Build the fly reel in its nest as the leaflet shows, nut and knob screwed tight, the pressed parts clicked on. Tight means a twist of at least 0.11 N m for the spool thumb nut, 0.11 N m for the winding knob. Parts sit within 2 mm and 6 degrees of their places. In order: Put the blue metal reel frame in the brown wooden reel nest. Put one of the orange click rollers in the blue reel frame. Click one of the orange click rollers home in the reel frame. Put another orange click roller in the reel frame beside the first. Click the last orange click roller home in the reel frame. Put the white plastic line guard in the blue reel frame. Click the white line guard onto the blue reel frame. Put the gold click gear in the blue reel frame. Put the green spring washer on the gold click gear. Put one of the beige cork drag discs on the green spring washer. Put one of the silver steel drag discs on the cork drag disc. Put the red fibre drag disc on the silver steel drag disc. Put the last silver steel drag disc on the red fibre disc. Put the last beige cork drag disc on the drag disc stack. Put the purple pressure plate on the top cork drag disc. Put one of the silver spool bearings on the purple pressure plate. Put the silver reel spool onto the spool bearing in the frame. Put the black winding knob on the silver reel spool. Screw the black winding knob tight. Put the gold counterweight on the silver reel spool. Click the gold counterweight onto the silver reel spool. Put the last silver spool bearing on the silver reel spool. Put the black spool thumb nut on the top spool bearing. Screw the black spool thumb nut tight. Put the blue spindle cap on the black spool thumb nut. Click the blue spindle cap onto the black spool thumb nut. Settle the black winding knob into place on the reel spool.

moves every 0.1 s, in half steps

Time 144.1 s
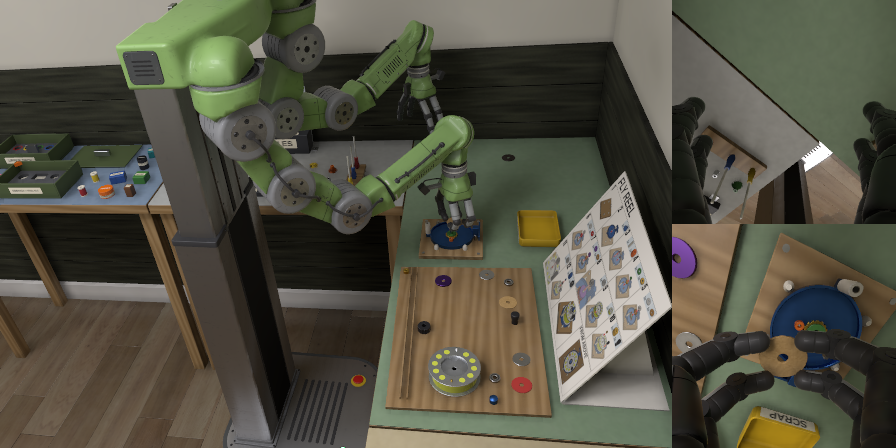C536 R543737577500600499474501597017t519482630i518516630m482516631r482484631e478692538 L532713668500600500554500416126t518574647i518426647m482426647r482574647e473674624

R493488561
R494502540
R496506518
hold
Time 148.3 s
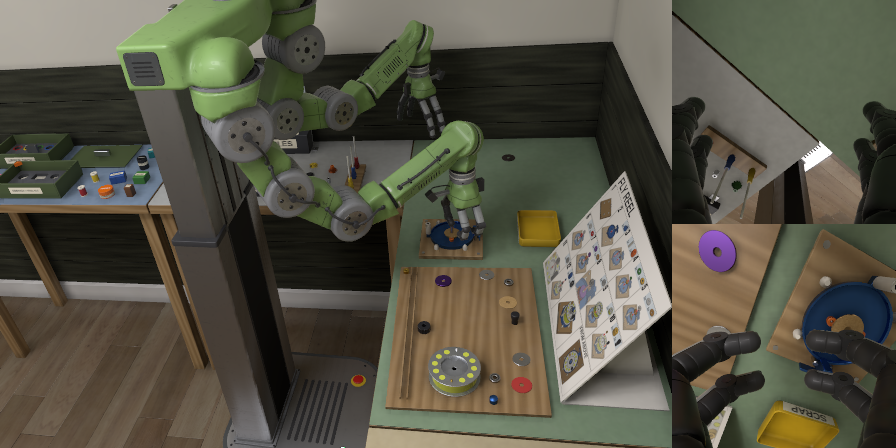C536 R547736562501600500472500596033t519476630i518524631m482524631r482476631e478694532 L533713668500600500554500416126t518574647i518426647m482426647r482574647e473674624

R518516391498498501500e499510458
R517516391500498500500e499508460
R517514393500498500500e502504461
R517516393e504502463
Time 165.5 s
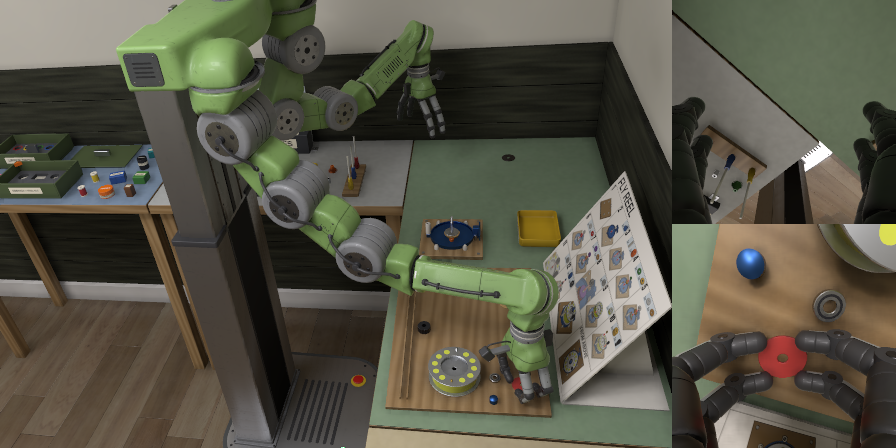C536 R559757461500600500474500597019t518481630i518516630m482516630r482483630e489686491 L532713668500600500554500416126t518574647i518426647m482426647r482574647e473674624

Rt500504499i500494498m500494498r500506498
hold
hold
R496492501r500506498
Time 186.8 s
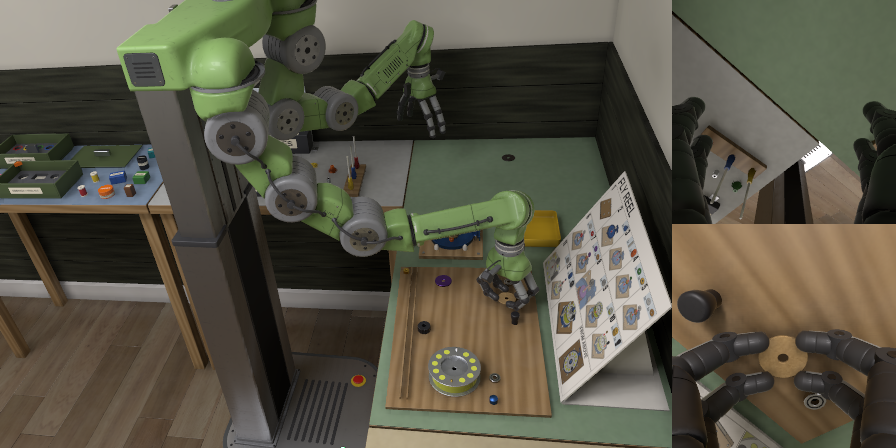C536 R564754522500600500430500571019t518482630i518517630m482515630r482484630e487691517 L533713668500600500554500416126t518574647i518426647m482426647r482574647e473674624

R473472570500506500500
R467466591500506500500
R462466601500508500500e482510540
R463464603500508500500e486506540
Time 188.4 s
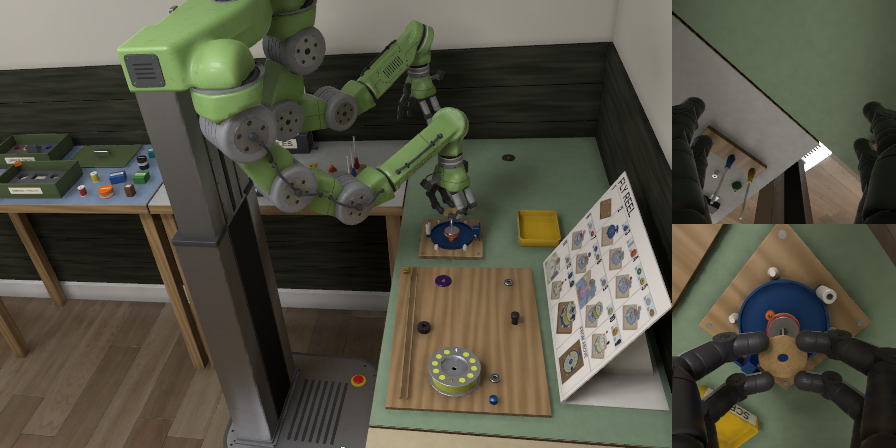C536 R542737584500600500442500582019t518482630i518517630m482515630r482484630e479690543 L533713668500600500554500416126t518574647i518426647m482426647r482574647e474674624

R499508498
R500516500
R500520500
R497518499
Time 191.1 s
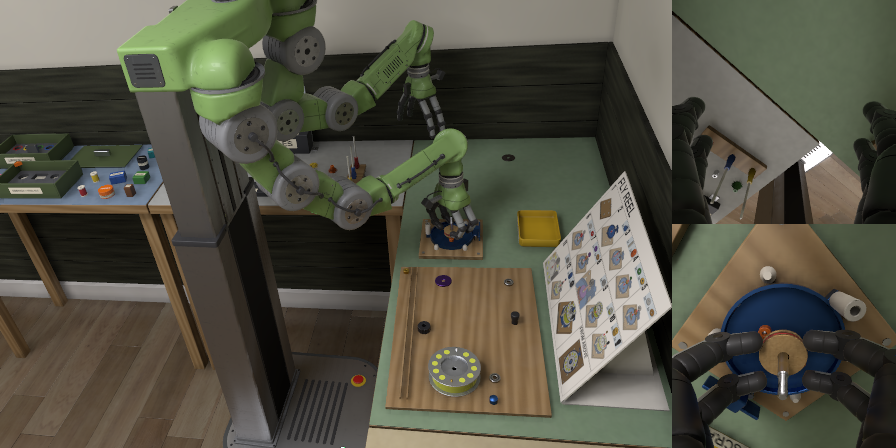C536 R543750584500600500442500582029t518477630i518522630m482522630r482477630e478692542 L532713668500600500554500416126t518574647i518426647m482426647r482574647e474674624

R497454492
R493430479500504500500
R486424458500510500500t500498500i500503500m500503500r500497500
R479456429500518500500t500496500i500505500m500505500r500495500
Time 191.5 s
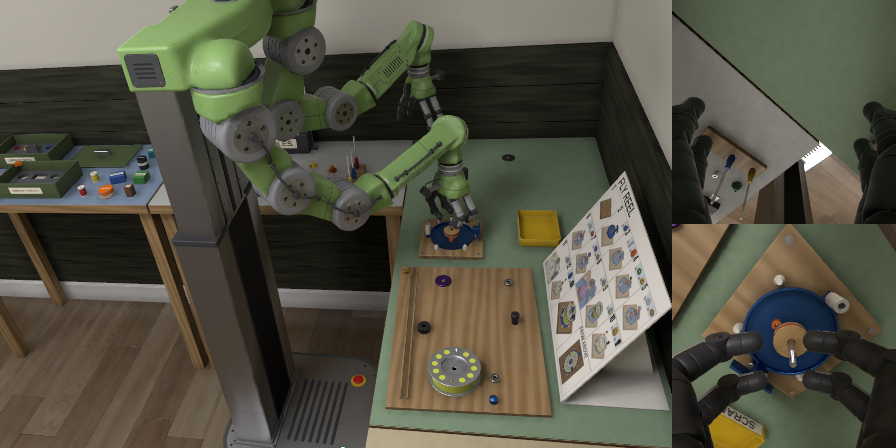C536 R542738580501600500445500583030t518477630i518523630m482523630r482477630e477692540 L533713668500600500554500416126t518574647i518426647m482426647r482574647e474674624

R473498406501524502500m500504500r500496500
R469530394499526503500
R469542394499526503500
R470546398499524503500
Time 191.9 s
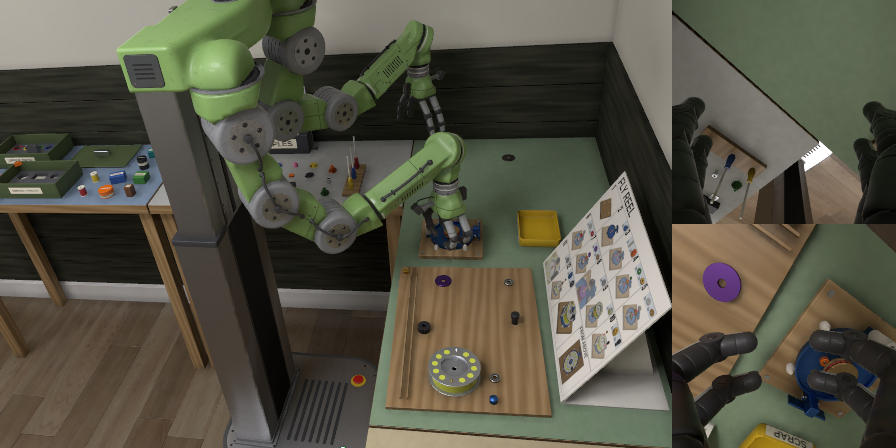C536 R536741560500600501460499592038t518473630i518527630m482527631r482473631e468699529 L532713668500600500554500416126t518574647i518426647m482426647r482574647e474674624

R473542406498522501500
R477534425498518501500
R482526445500514500500
R490512470
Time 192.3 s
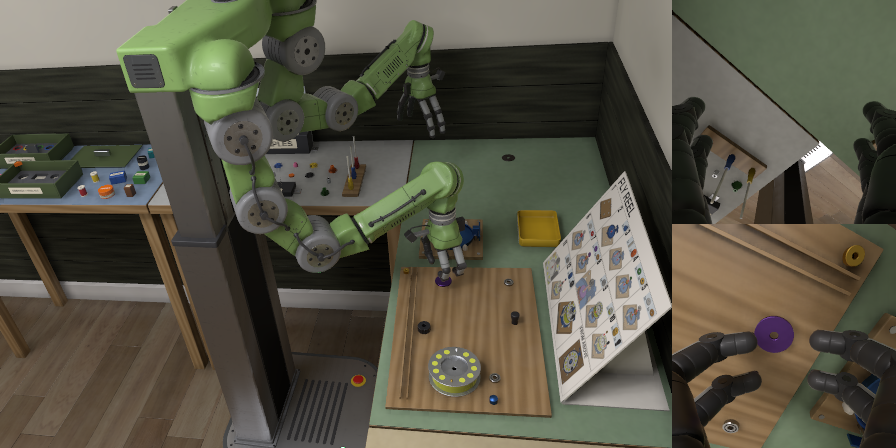C536 R532749544500600501473499596038t518473630i518527630m482527631r482473631e460704521 L532713668500600500554500416126t518574647i518426647m482426647r482574647e474674624

R496504489
R499500498498500501500
hold
hold
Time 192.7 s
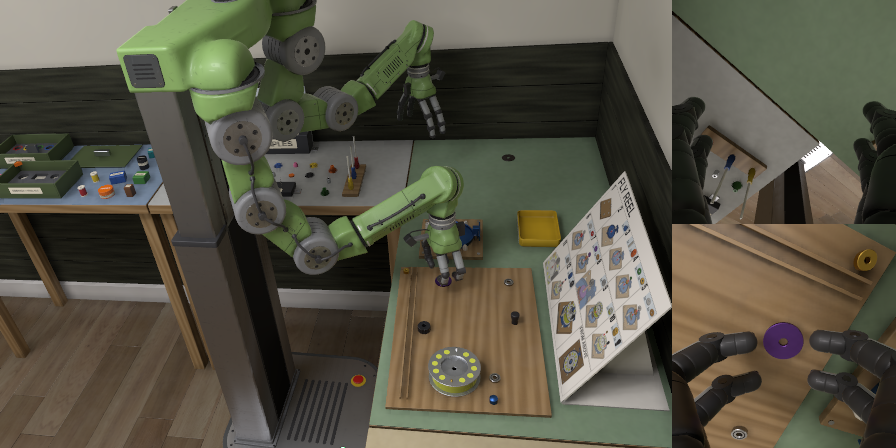C536 R531749542500600500474500597038t518473630i518527630m482527631r482473631e459704521 L533713668500600500554500416126t518574647i518426647m482426647r482574647e474674624

R497516499
R497534499
R496536499
R497526499
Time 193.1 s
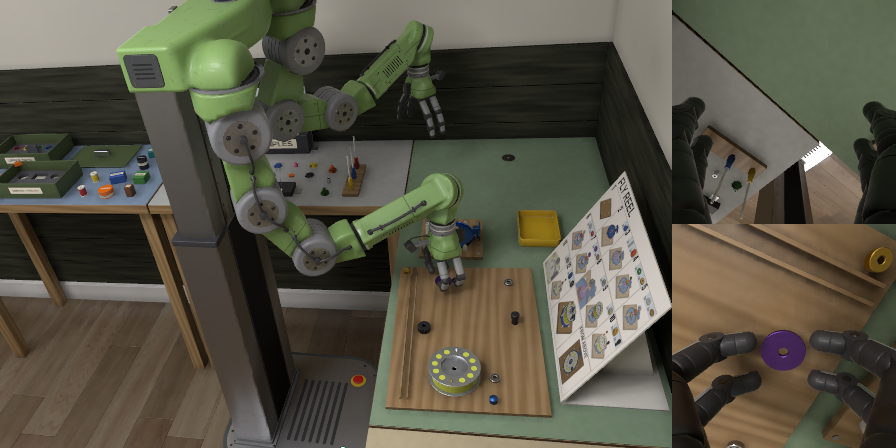C536 R531755542499600500474500597038t518473630i518527630m482527631r482473631e459705521 L532713668500600500554500416126t518574647i518426647m482426647r482574647e474674624

R497514499499500498500
hold
R497500499
Rt500504500i500498500m500497500r500503500
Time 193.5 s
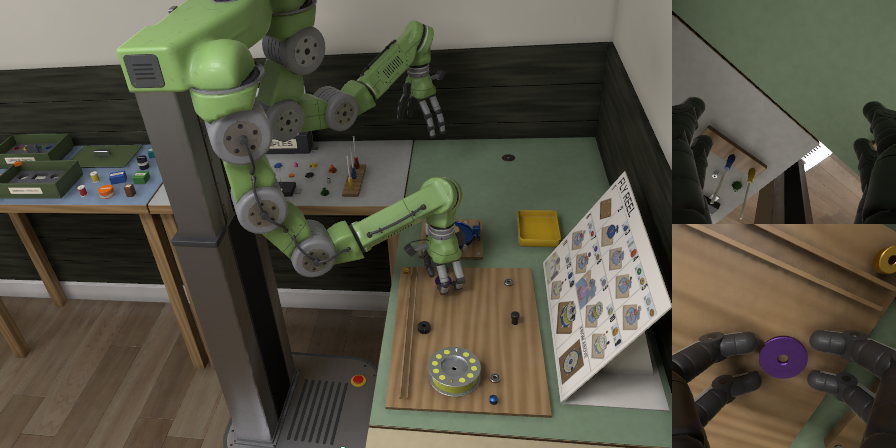C536 R531757542500600500474500597038t518473630i518527630m482527630r482473630e458705521 L532713668500600500554500416126t518574647i518426647m482426647r482574647e474674624

Rt500506500i500495500m500495500r500505500
hold
Ri500495500m500495500r500505500
Ri500496500m500495500r500505500
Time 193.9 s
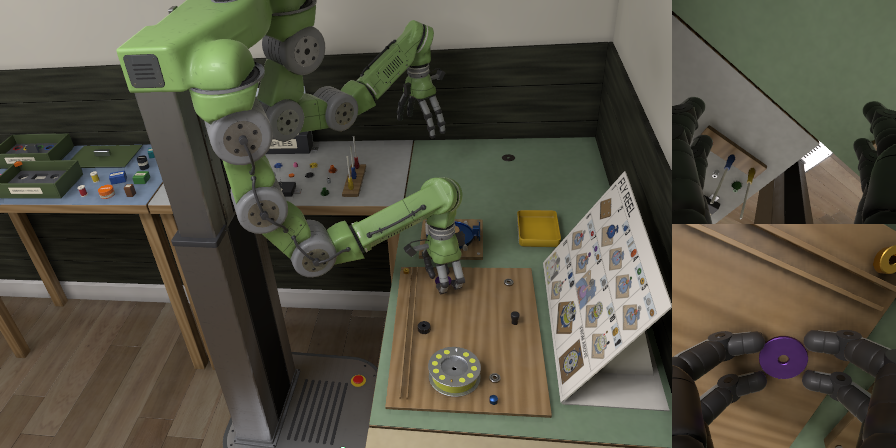C536 R531757542500600500474500597028t518479630i518523630m482522630r482477630e458705521 L532713668500600500554500416126t518574647i518426647m482426647r482574647e474674624

Rt500501500i500496500m500495500r500505500
Rt500502500i500496500m500495500r500505500
Rt500503500i500496500m500496500r500505500
Rt500504500i500501500m500501500r500499500
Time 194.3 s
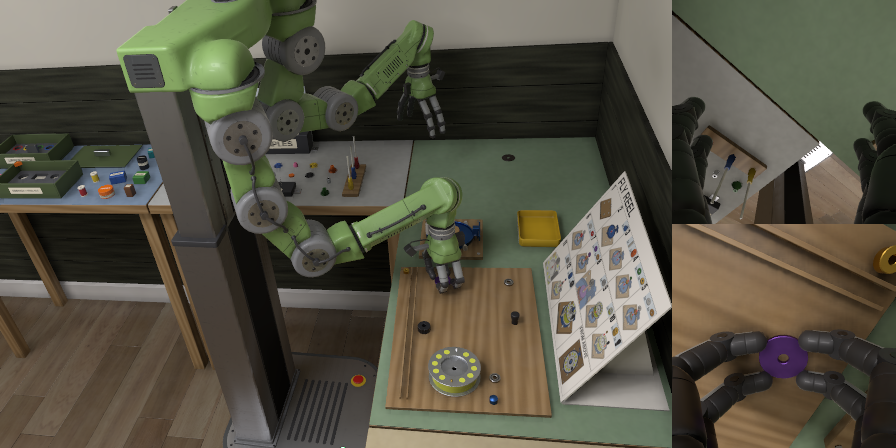C536 R531757542500600500474500597022t518480630i518518631m482517630r482483631e458705521 L532713668500600500554500416126t518574647i518426647m482426647r482574647e474674624

Rt500501499i500497498m500497498r500503498
Rt500503497i500493496m500493496r500507496
Rt500503498i500490496m500490496r500509496
Ri500494497m500494497r500506497
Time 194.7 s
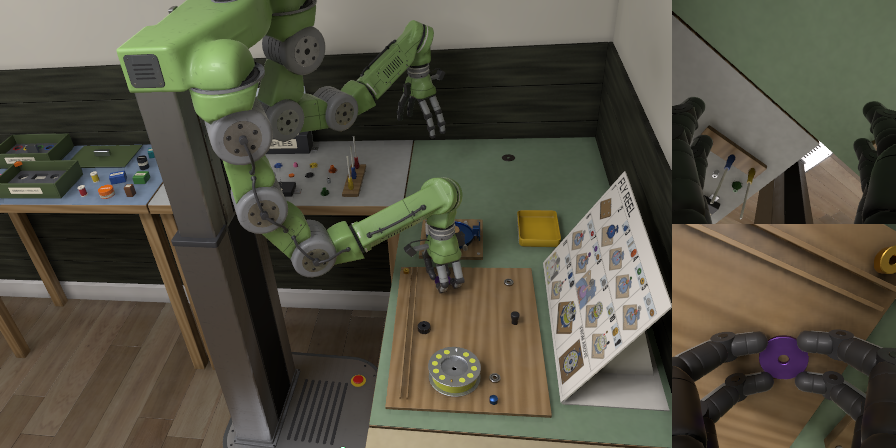C536 R531757542500600500474500597021t519481630i518517630m482516629r482483630e458705521 L533713668500600500554500416126t518574647i518426647m482426647r482574647e474674624

Ri500495498m500494498
Rt500502499i500497499m500496499r500505498
hold
hold
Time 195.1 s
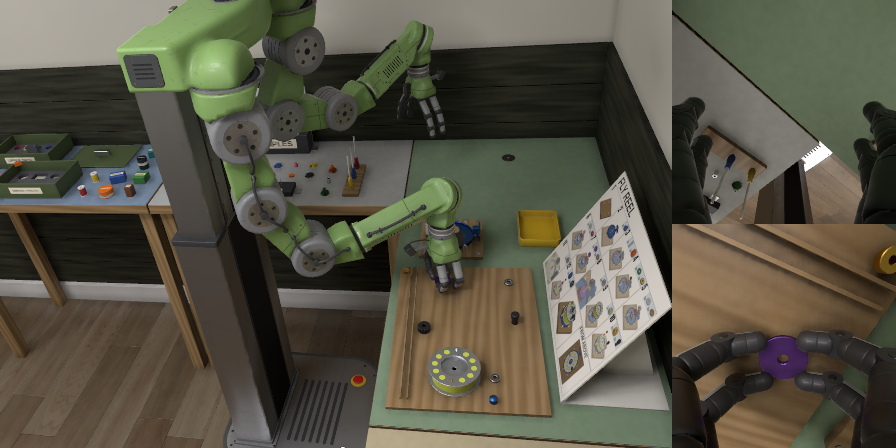C536 R531757542500600500474500597021t519481630i518517630m482516630r482483630e458705521 L532713668500600500554500416126t518574647i518426647m482426647r482574647e474674624

R497492499
R499482503
R503476516
R507474534
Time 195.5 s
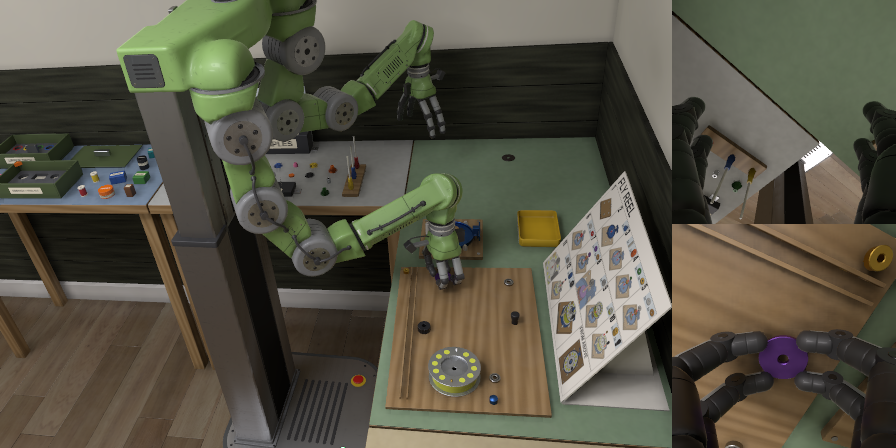C536 R532754544500600500474500597021t519481630i518517630m482516630r482483630e459705521 L532713668500600500554500416126t518574647i518426647m482426647r482574647e474674624

R514464554
R519454570
R522448579
R521446584
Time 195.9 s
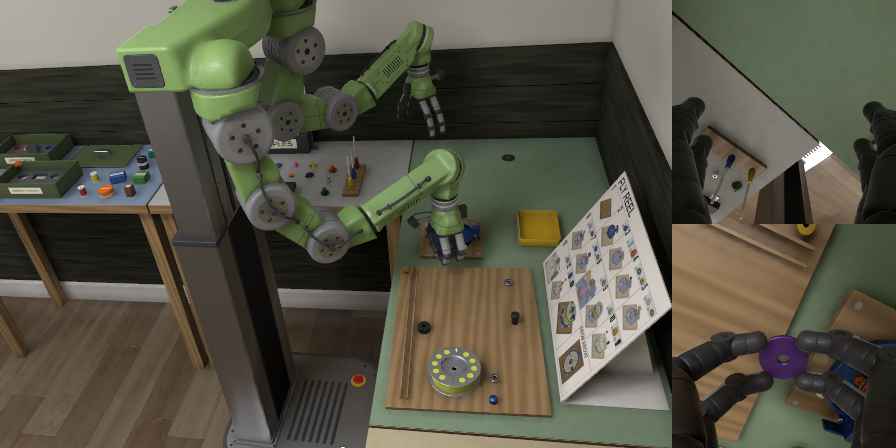C536 R535745558500600499474501597021t519481630i518517630m482516630r482483630e467701528 L533713668500600500554500416126t518574647i518426647m482426647r482574647e474674624

R520444586
R520446586
R522454585
R520468580t500503498
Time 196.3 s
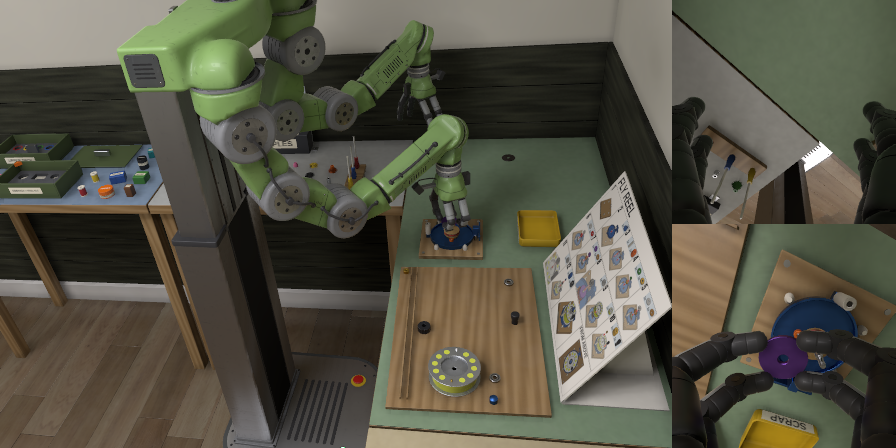C536 R540735576500600499474501597021t519481630i518517630m482516630r482483630e476693538 L532713668500600500554500416126t518574647i518426647m482426647r482574647e474674624

R513494557
R506516532
R501518510
hold
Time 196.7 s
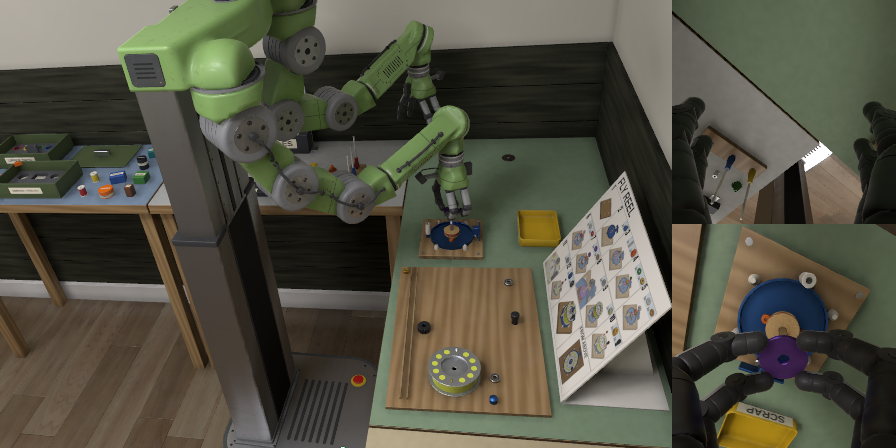C536 R543736585500600499474501597021t519481630i518517630m482516630r482483630e480690543 L533713668500600500554500416126t518574647i518426647m482426647r482574647e473674624

hold
R497500497
hold
R497508497
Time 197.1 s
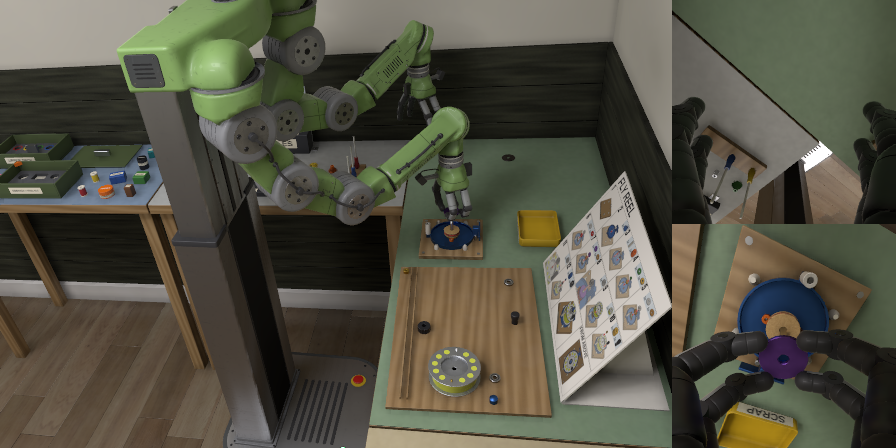C536 R543736585500600500474500597021t519481630i518517630m482516630r482483630e479690543 L532713668500600500554500416126t518574647i518426647m482426647r482574647e474674624

R496516495
R496520495
R497518497
R497520497
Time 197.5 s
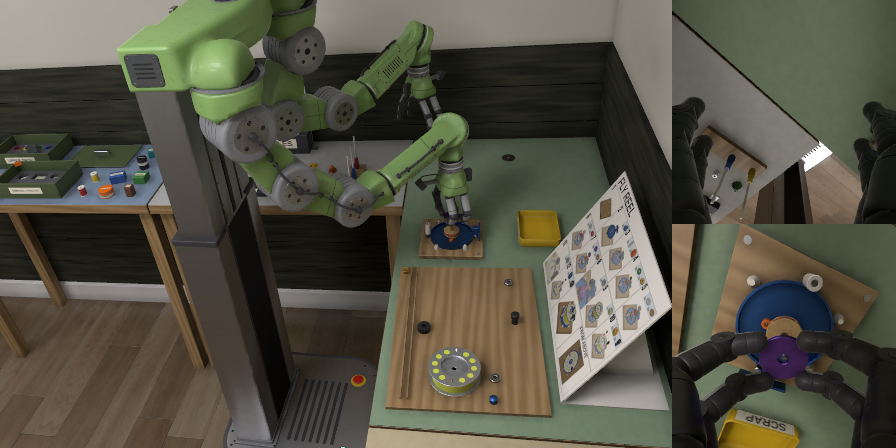C536 R542740584500600500474500597021t519481630i518517630m482516630r482483630e479691542 L532713668500600500554500416126t518574647i518426647m482426647r482574647e474674624

R497520499
R497528499
R497536499
R497534499
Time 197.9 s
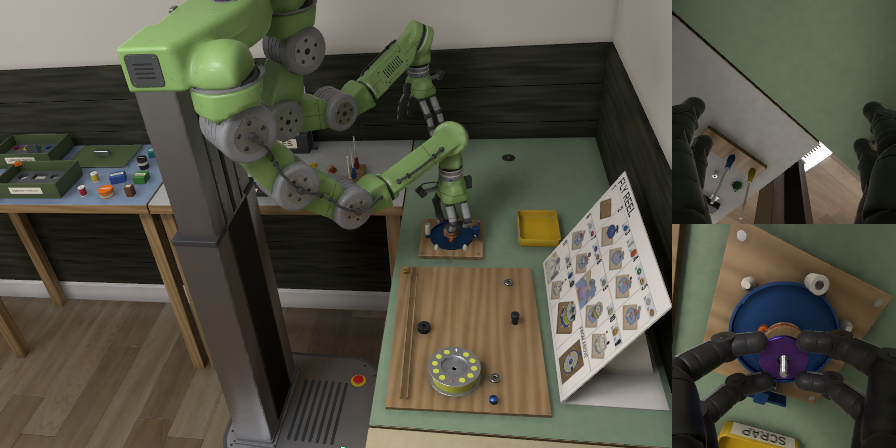C536 R542745584500600500474500597020t519481630i518517630m482516630r482483630e478692542 L532713668500600500554500416126t518574647i518426647m482426647r482574647e474674624

R497522497i500495498r500505497
R497510497
Rt500501500i500496499m500496499r500504498
hold
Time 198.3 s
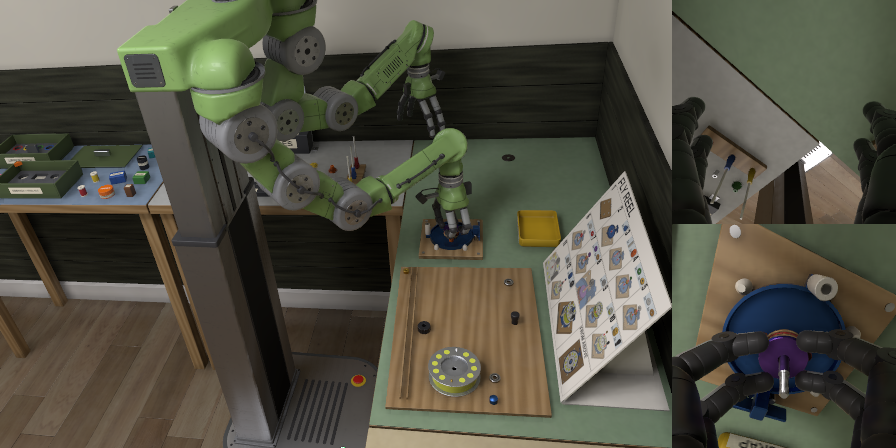C536 R542750584500600500474500597020t519482629i518517630m482516630r482483630e478693542 L532713668500600500554500416126t518574647i518426647m482426647r482574647e473674624

hold
Ri500497499m500497499r500503499
Ri500499500m500499500r500501500
Rt500499500i500501500m500501500r500499500
Rt500498500i500502500m500502500r500498500
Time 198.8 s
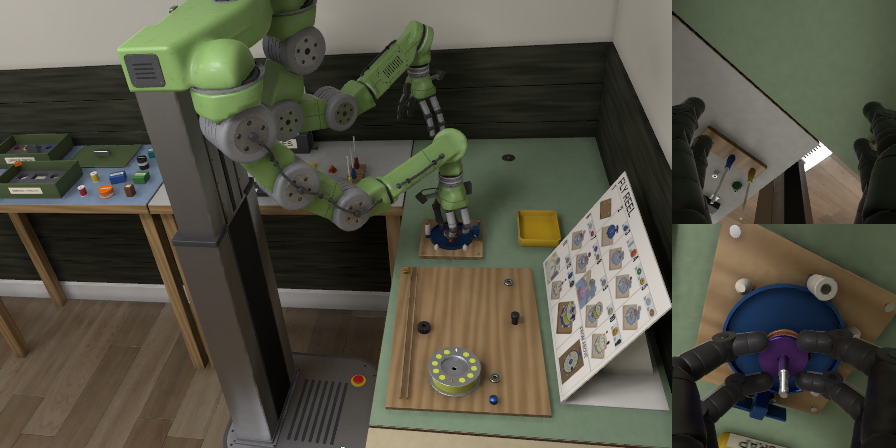C536 R542750584500600500474500597020t519482630i518518630m482516630r482483630e478693542 L532713668500600500554500416126t518574647i518426647m482426647r482574647e473674624

Rt500497500i500502500m500503500r500498500
Rt500497500i500503500m500503500r500497500
Ri500504500m500504500r500497500
hold
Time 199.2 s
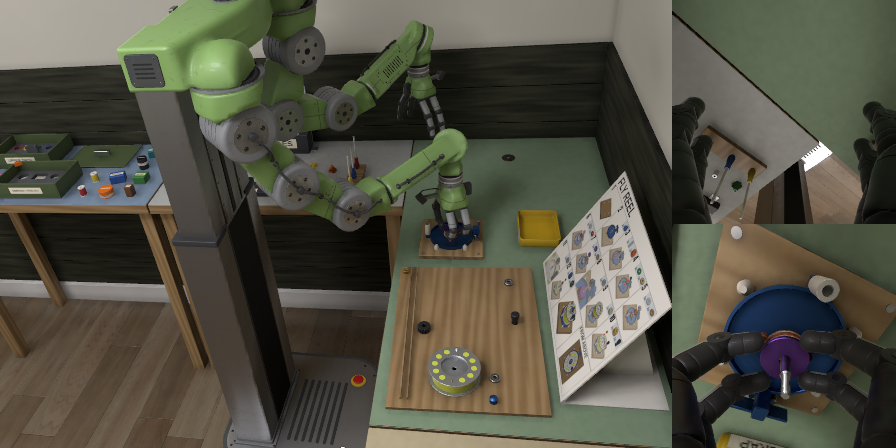C536 R542750584500600500474500597026t519478630i518520630m482519630r482480630e478693542 L532713668500600500554500416126t518574647i518426647m482426647r482574647e474674624

hold
Rm500502501
Rm500502501r500499500
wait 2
R499494498
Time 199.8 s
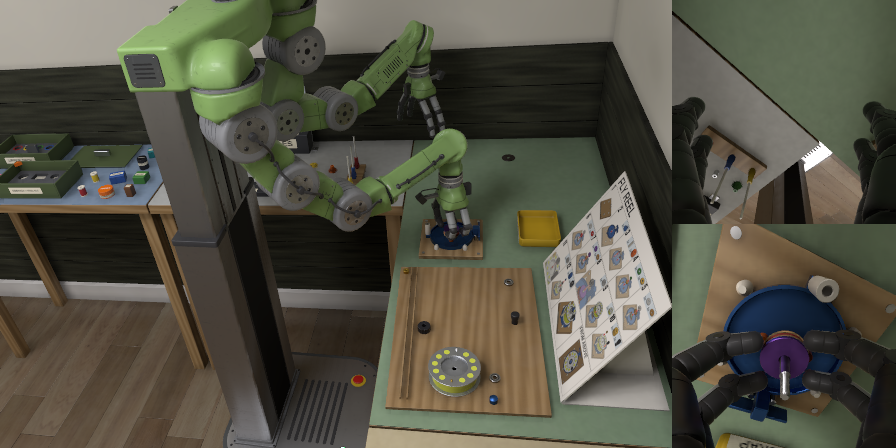C536 R542750584500600500474500597029t519478630i518522630m482523631r482478630e478693542 L532713668500600500554500416126t518574647i518426647m482426647r482574647e474674624

R499478498t500500501
R499458492i500500501
R501440470
R502436442501498497500t500499500i500501500m500501500r500499500
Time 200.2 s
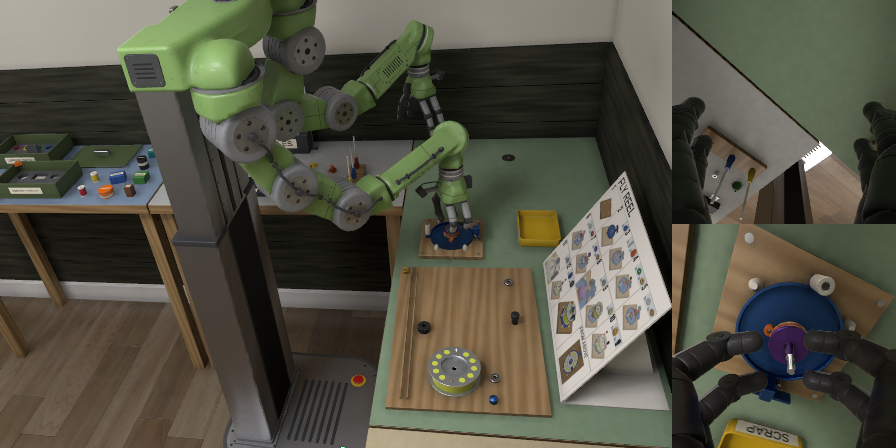C536 R543742582501600500474500597029t519478631i518523631m482523631r482478630e478693541 L533713668500600500554500416126t518574647i518426647m482426647r482574647e474674624

R503456415501498496500i500501500
R505484395501500496500r500499500
R506502386501502496500
R506510386501500496500
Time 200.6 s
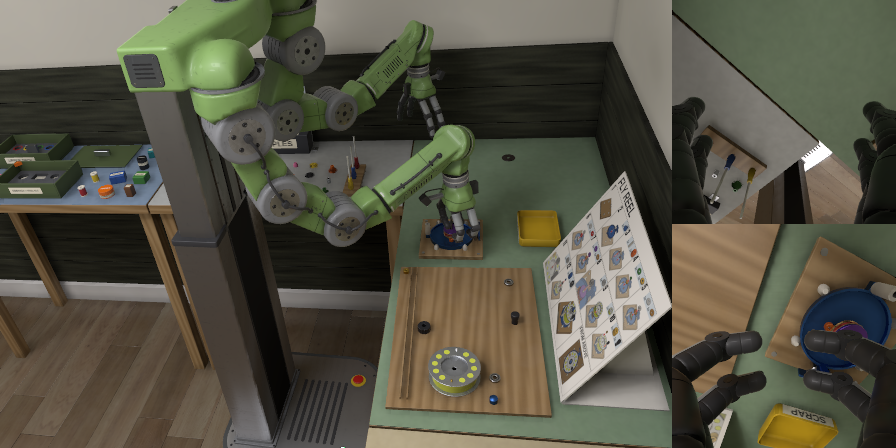C536 R544737562504600502474499597031t519477631i518523631m482524631r482477630e474696531 L532713668500600500554500416126t518574647i518426647m482426647r482574647e474674624

R506512386501500496500
R507512388500500494500
R507512388500500494500
R506512386500500494500
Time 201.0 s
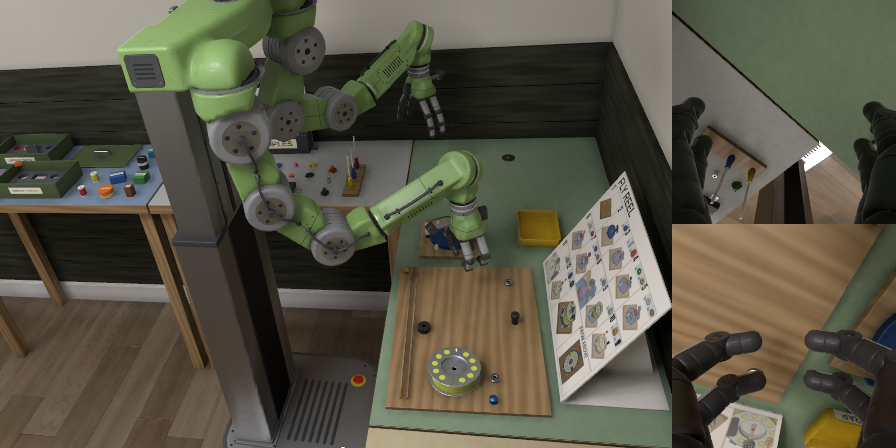C536 R546740538508600503473499596031t519477631i518523631m482524631r482477630e469700521 L532713668500600500554500416126t518574647i518426647m482426647r482574647e474674624

R506512386500500494500
R506512386500500494500
R507512388500500494500
R507510388500500494500
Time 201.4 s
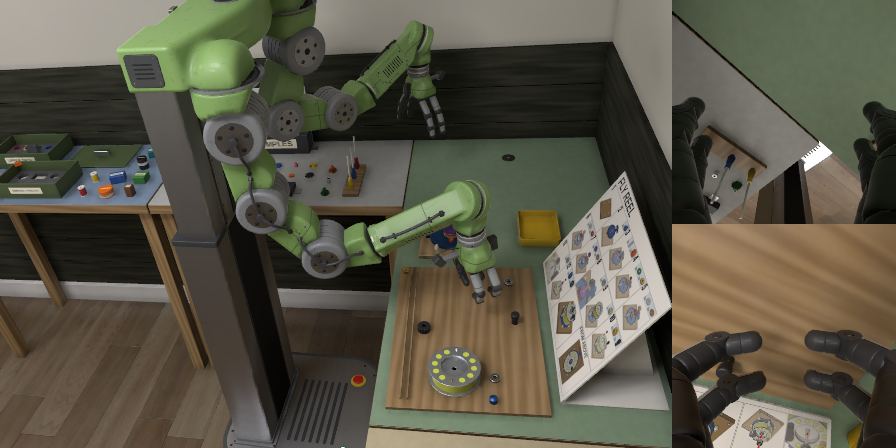C536 R548742515513599504473499596031t519477631i518523631m482524631r482477630e466702513 L532713668500600500554500416126t518574647i518426647m482426647r482574647e474674624

R505512389500502494500
R507510388500502494500
R507512388500500494500
R505510389500500494500
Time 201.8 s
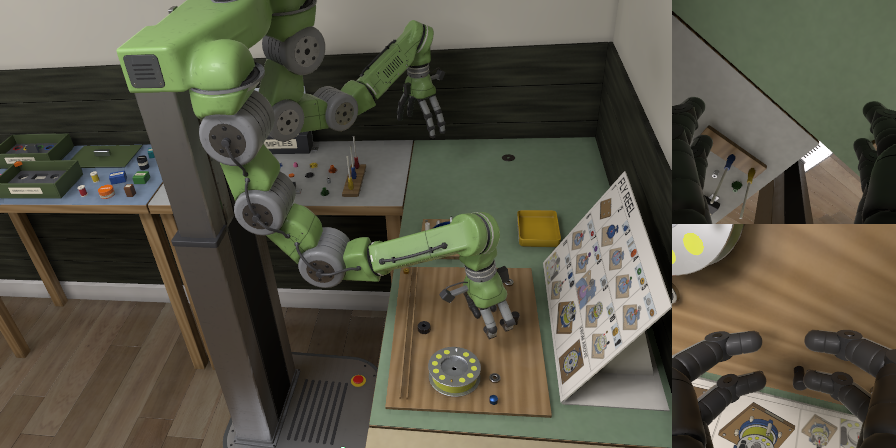C536 R550745491517598505473499596031t519477631i518523631m482524631r482477630e467701506 L532713668500600500554500416126t518574647i518426647m482426647r482574647e474674624

R504510398500500494500
R504508410
R506506422501500496500
R503506434501502496500
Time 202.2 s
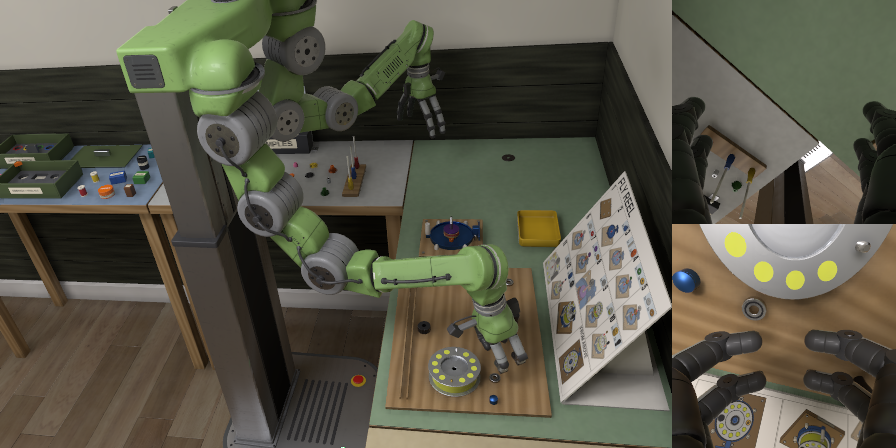C536 R552747472520598507473499596031t519477631i518523631m482524631r482477630e470699498 L532713668500600500554500416126t518574647i518426647m482426647r482574647e474674624

R500504462499502496500
hold
R497498499
R498498501
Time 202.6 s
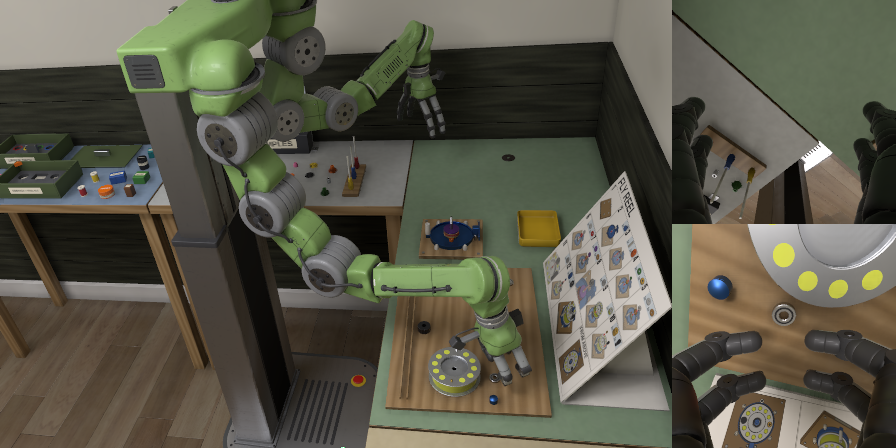C536 R552748467521598506474500597031t519477631i518523631m482524631r482477630e471699497 L532713668500600500554500416126t518574647i518426647m482426647r482574647e474674624

hold
hold
R498500501
R499500503
hold
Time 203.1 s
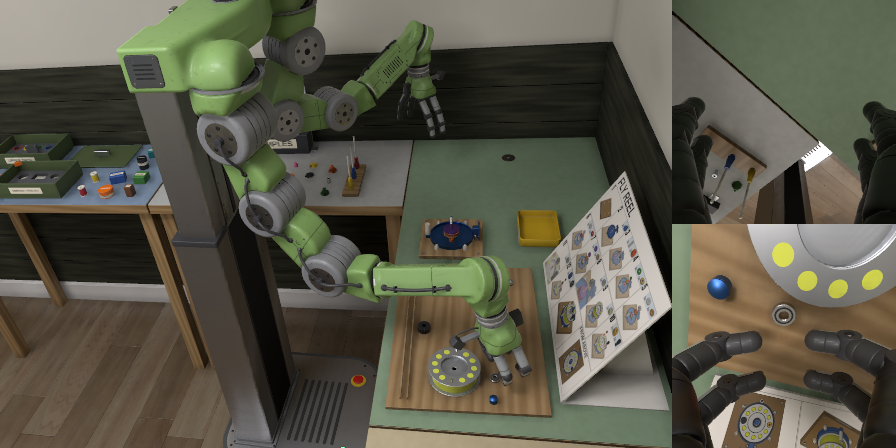C536 R552748467521598506474500597031t519477631i518523631m482524631r482477630e471699497 L532713668500600500554500416126t518574647i518426647m482426647r482574647e474674624

hold
hold
R496516499
R493532498
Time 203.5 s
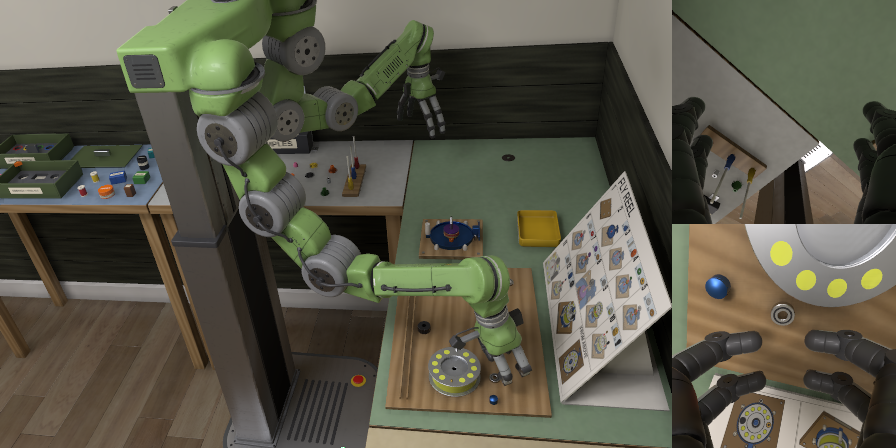C536 R552749467521598506474500597031t519477631i518523631m482524631r482477630e470699497 L532713668500600500554500416126t518574647i518426647m482426647r482574647e474674624

R493534498
R496524499
R498514501
hold
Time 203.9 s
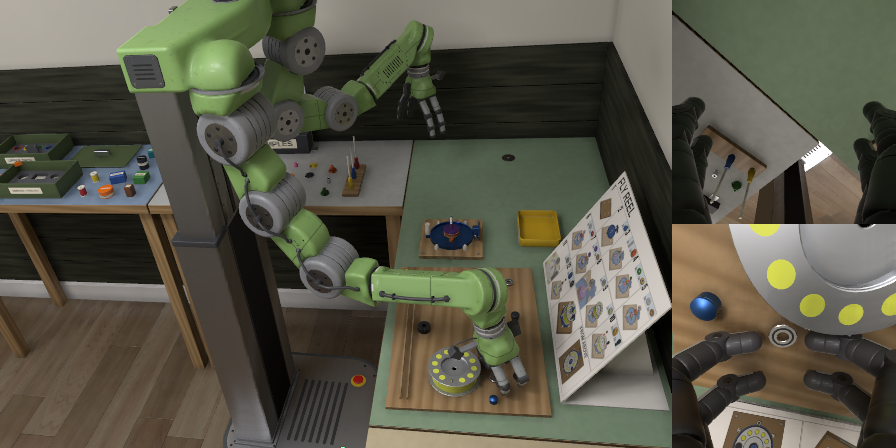C536 R552755467521598506474500597031t519477631i518523631m482524631r482477630e469700497 L532713668500600500554500416126t518574647i518426647m482426647r482574647e474674624

R498498501
Rt500503500i500497500m500497500r500503500
Rt500506500i500495500m500495500r500505500
Ri500495500m500495500
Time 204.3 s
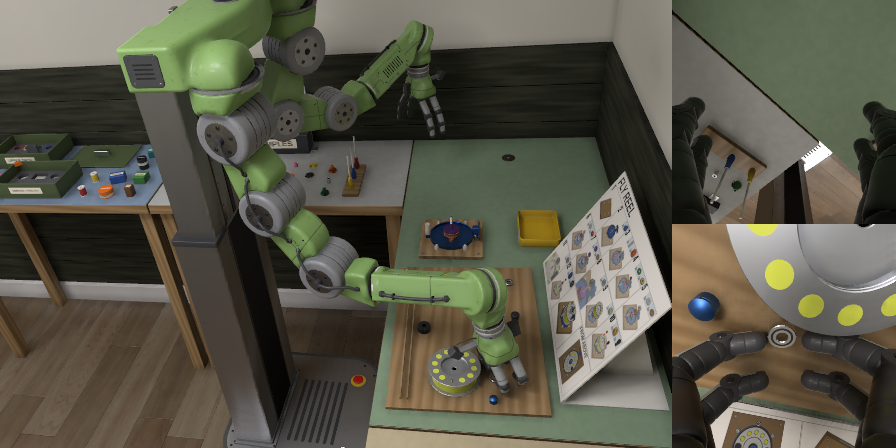C536 R552755467521598506474500597023t519481631i518520631m482520631r482480630e469700497 L532713668500600500554500416126t518574647i518426647m482426647r482574647e474674624

Ri500495500m500495500r500505500
Rt500502500i500495500m500495500r500505500
Rt500502500i500495500m500495500r500505500
Rt500503500i500495500m500495500r500505500
